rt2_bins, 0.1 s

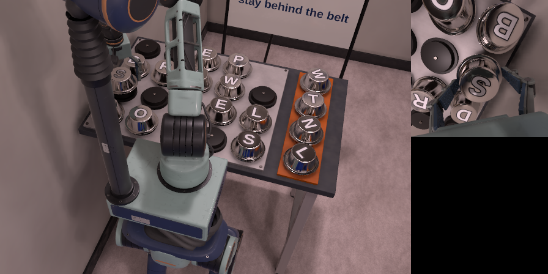R 418 365 56, 0 -1 -100, -60 80 0, 115. Base. Camera -604 -212 1127, 62 15 -77, 27 -96 3

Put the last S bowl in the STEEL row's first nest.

0 128 128 121 128 128 128 56 128 128 128
